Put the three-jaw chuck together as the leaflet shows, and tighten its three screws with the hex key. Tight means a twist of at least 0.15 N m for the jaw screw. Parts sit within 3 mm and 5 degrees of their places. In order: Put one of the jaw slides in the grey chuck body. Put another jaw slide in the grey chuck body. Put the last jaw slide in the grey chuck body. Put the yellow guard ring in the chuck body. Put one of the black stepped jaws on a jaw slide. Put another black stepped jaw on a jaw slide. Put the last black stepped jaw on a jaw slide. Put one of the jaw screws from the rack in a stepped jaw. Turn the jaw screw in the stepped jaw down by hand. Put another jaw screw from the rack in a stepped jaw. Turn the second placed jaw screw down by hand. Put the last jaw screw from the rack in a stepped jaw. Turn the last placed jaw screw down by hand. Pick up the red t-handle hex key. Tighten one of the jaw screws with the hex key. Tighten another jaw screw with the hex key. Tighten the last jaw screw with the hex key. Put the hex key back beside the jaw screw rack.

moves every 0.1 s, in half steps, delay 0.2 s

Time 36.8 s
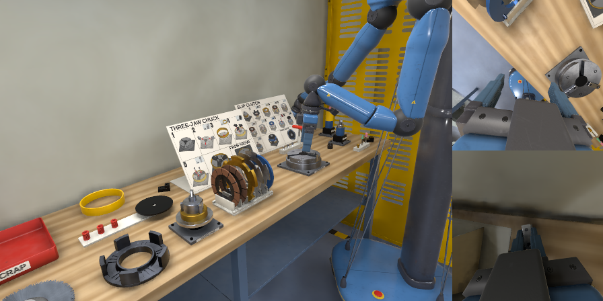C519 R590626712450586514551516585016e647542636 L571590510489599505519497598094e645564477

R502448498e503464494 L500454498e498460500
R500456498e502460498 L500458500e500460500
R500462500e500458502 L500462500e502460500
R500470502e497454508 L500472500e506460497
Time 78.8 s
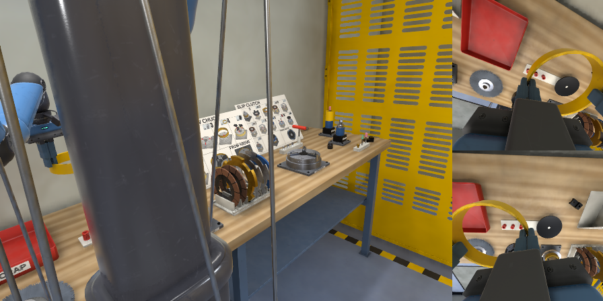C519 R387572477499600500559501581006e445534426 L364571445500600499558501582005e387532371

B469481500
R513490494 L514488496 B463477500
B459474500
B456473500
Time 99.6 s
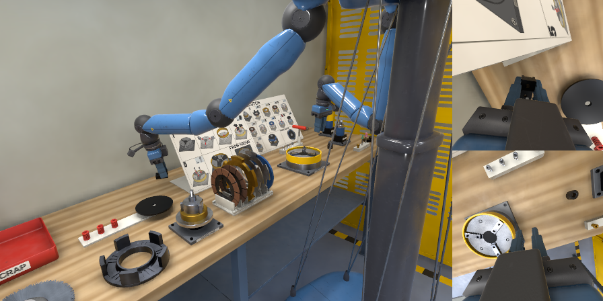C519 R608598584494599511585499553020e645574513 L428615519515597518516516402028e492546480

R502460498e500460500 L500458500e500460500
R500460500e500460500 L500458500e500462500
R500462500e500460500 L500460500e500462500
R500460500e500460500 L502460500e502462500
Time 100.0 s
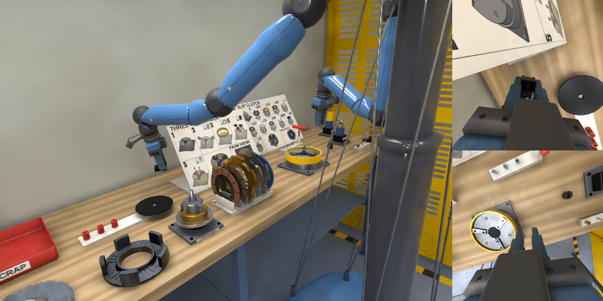C519 R608588584494599511585499553020e645563513 L428605519515597518516516402028e492535480

R500460500e500460500 L502460500e500460500
R500460500e500460500 L500458498e500460500
R502462500e500460500 L500460498e500460500
R502468500e501460496 L500466500e498458500
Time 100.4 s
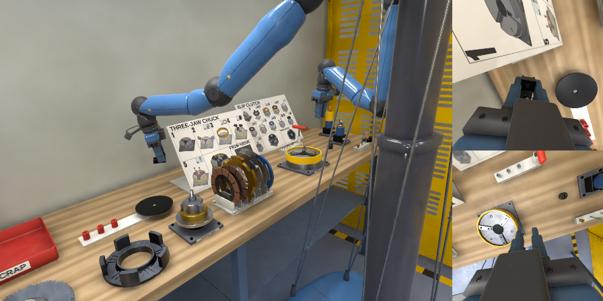C519 R608580584494599511585499553020e645556513 L428597519515597518516516402028e493529480

R500480500e503468494 L500478500e498464500
L500490500
hold
hold
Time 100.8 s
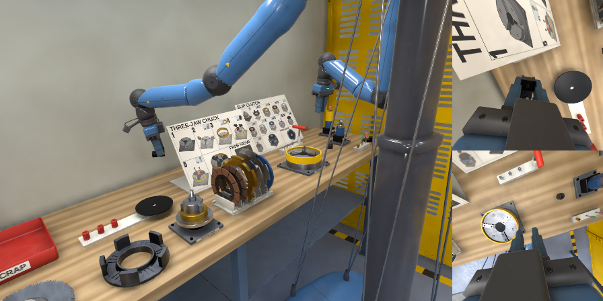C519 R608574584494599512585499553020e645548512 L428591519515597518516516402028e492520480

hold
R502498500
R506502499500502500500 L502490500
R517514506496506499500 L508462497
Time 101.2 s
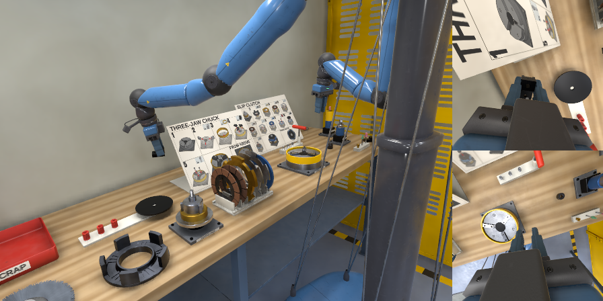C519 R608575584494599511585499553020e645548512 L428592519515597518516516402028e492520480

R530528514494512497500 L517434490498500500500
R539538519492516497500 L537424477
R543544521492516497500 L560428466498500498500
R543540519492514497500 L575452458499498504500
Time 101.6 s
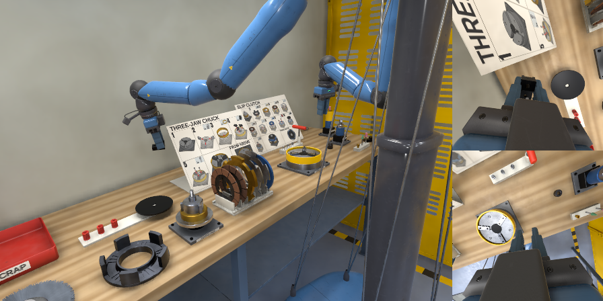C519 R612579586496600508588500547020e645548512 L430582518514597517516515402028e495523478

R539536517494514497500 L583478453502498512500
R534530514496512497500 L593492452504500516500
R527522509496510497500 L601496451506500515500
R519514506496506499500 L611498457504498514500
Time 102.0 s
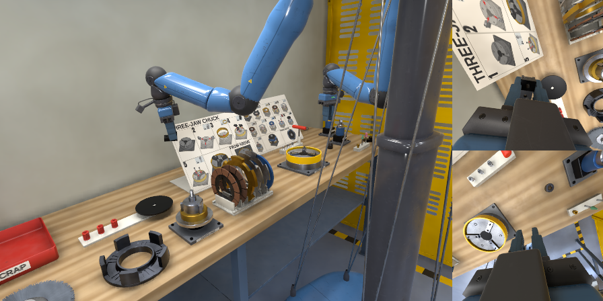C519 R621588590499600502593500537020e645548514 L447573508508598518516517403028e511536472

L622498474503498510500
R502502500 L624500494
L623502514
R500500500 L617504535501500494500
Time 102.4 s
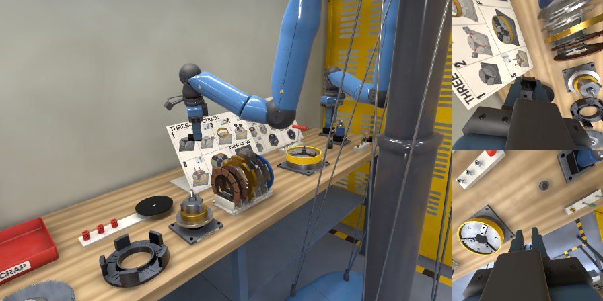C519 R624591591500600500594500534020e645547516 L472573501498598521515521403028e538546462

L614502554501500490500
L609500565500500488500
L608500569500500488500
L610500570498500488500
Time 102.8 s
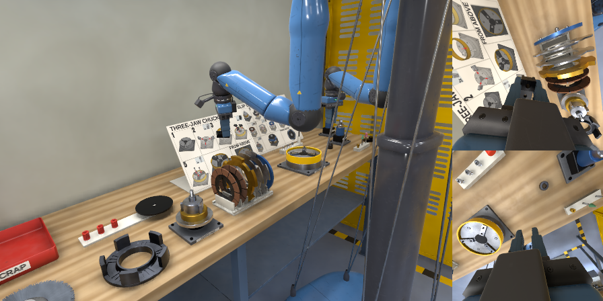C519 R624591591500600500594500534020e645547516 L498573510502598521516520403028e554548455

L612500568496500488500
L611498566497500490500
L609496565497500490500
L605494565495500491500
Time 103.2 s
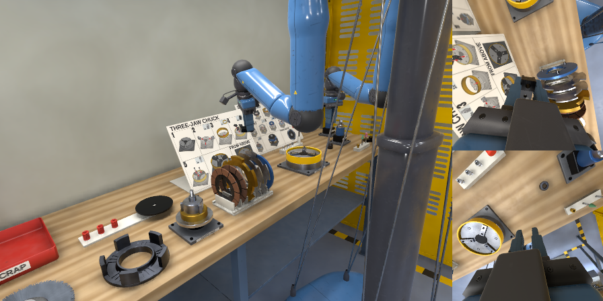C519 R624591591500600500594500534020e645547516 L525573527510598518517516403028e555548452

L603494567495498493500
L604496569493498493500
L606502569491500493500
L603520567489500495500
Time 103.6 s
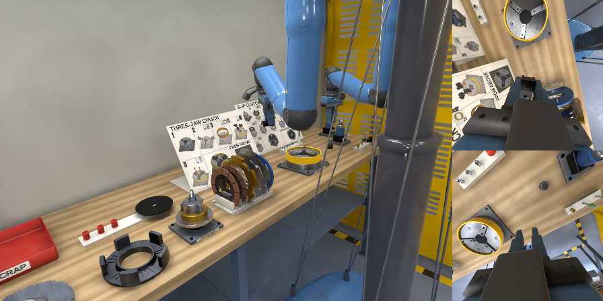C519 R624591591500600500594500534020e645547516 L545572539514598514519512403028e552548458

L595546564490500497500
L577574553492498497500
L555600535496498499500
L537610521498500498500
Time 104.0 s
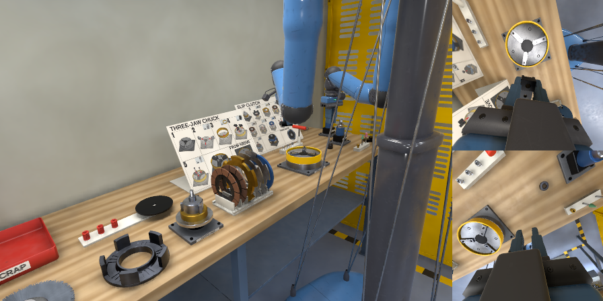C519 R624591591500600500594500534020e645547516 L566580554516598506519503402028e553546473

L522606515
L513590510500498500500
L509564505500498500500
L506540501
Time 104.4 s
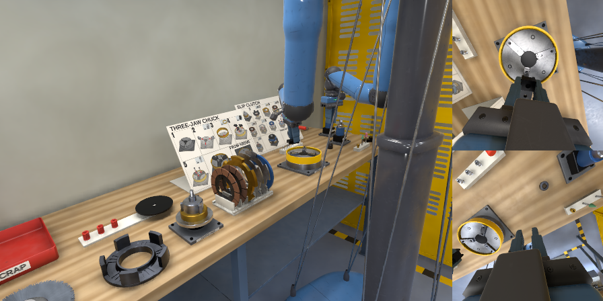C519 R624591591500600500594500534020e645547516 L573605559517598504520500402028e555545477

hold
L500502500
hold
hold
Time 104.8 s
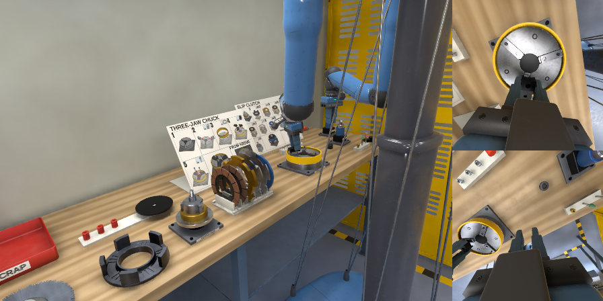C519 R624591591500600500594500534020e645547516 L574610559517598504520500402028e555545477

hold
L500506500
L500512502
L500512502
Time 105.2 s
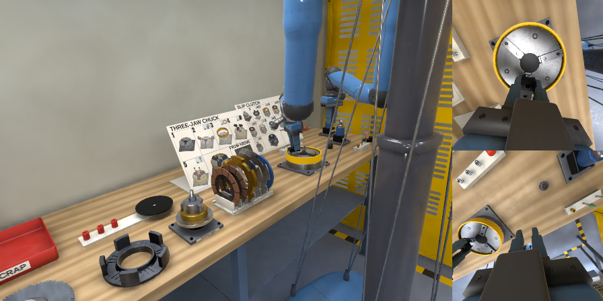C519 R624591591500600500594500534020e645547516 L574611559517598504520500402028e555545477

L500512500
L500512500
L500510500
L500506500
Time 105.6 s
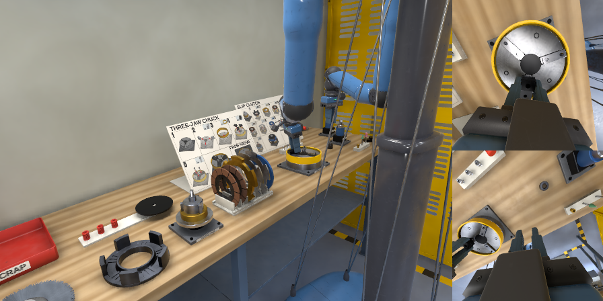C519 R624591591500600500594500534020e645547516 L574614559517598504520500402028e556545478

hold
hold
L500502500500502500514
L500502500500502500510
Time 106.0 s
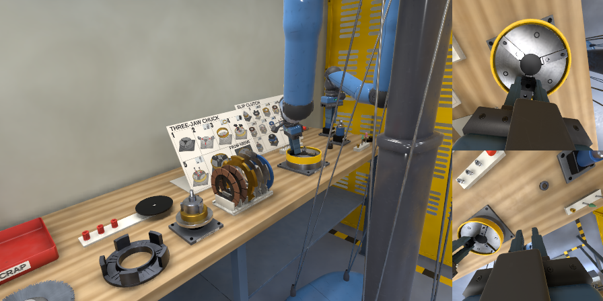C519 R624591591500600500594500534020e645547516 L574615559518598504520500402028e556545479

hold
hold
hold
hold
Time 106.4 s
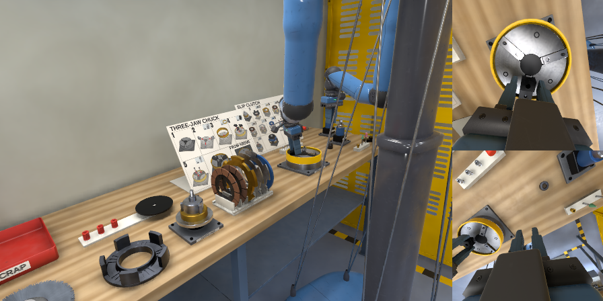C519 R624591591500600500594500534020e645548516 L574615560518598504519500402042e556545479

hold
hold
L500478500
L496460497500498502500
L472466487499492504500
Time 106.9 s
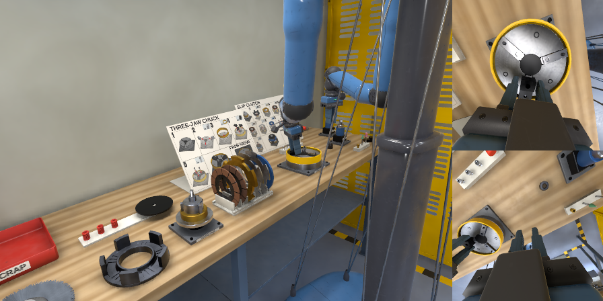C519 R624591591500600500594500534020e645547516 L574614559518598504519500402038e555545478

L442482473497484506500
L412494459497478508500
L391500450497474510500
L386504448495472511500
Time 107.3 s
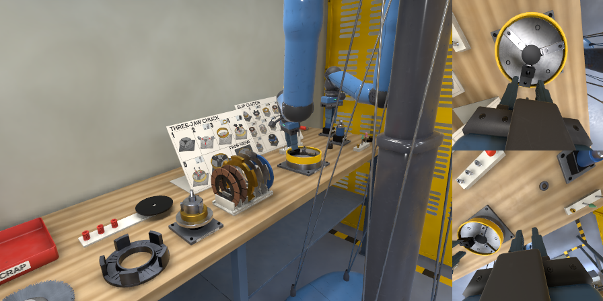C519 R624591591500600500594500534020e645547516 L568608556514599504526500403038e554546474

L391504452493474511500
L403502454493476511500
L420498456495478511500
L439498464497484508500
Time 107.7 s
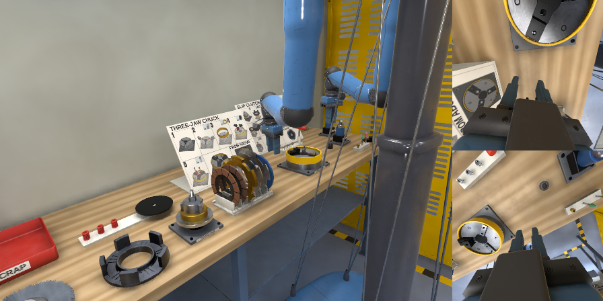C519 R624591591500600500594500534020e645547516 L543609545507600503545500410038e552547465

L458500475497490506500
L478500487497494504500
hold
L498500500500500500500
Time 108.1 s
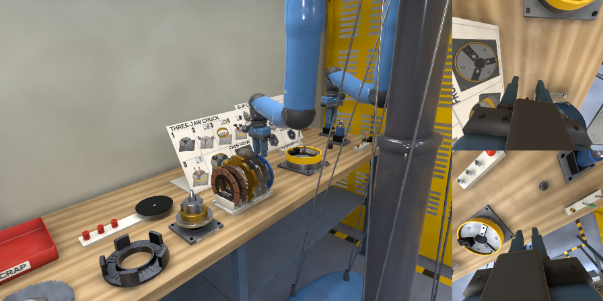C519 R624591591500600500594500534020e645547516 L529609538501600501556500417038e552548461

hold
hold
hold
B500496506
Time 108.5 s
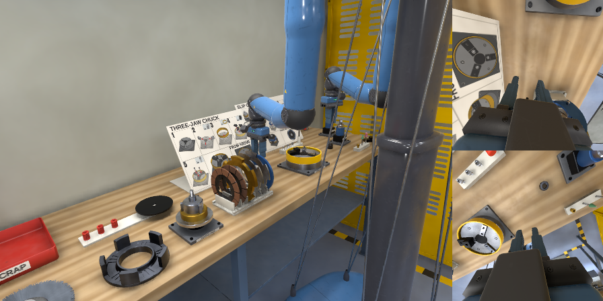C519 R624591591500600500594500534020e645547516 L528609537500600500556500417038e552548460

B499488516
L502498502 B498479526
B498472536
B498465545
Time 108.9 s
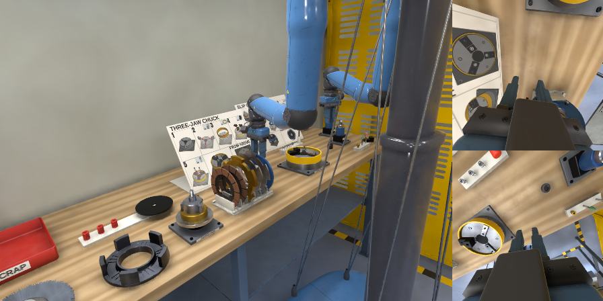C519 R622591593500600500593500537020e646547517 L529609535501600500559500419038e554548460

B497459553
B497455559
B498452564
B498449567
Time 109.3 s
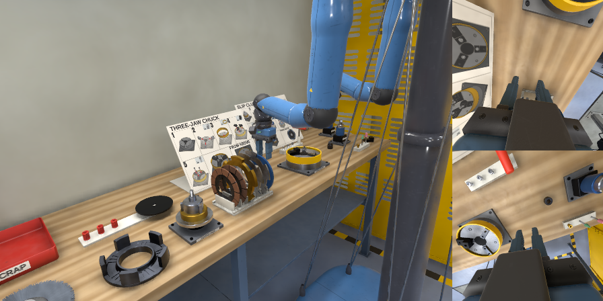C519 R618591602500600500585500552020e654547533 L535608530500600500572500430038e573548460

B498449568
B498450567
B498451564
B497454560
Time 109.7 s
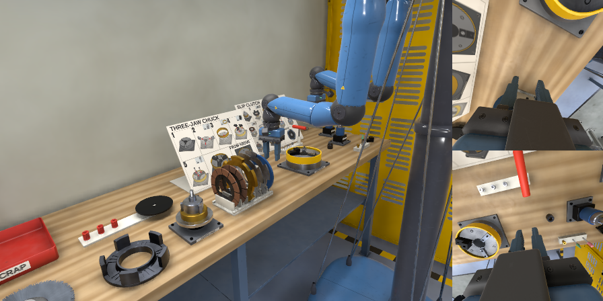C519 R610591611500600500574500567020e657547547 L542608525500600500583500445038e590548462

B497460553
B498466545
B498473536
B498481527
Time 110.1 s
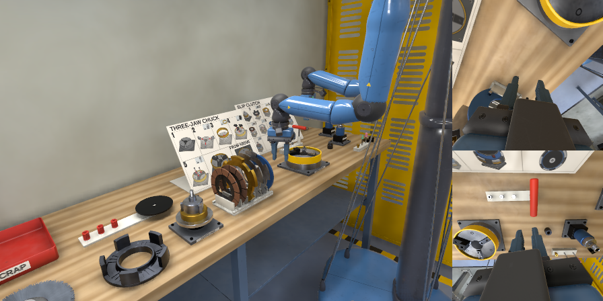C519 R602591619500600500561501579020e659547564 L550608522500600500592500460038e608548468

B499489516
hold
hold
R526500511500496500534 B500500500
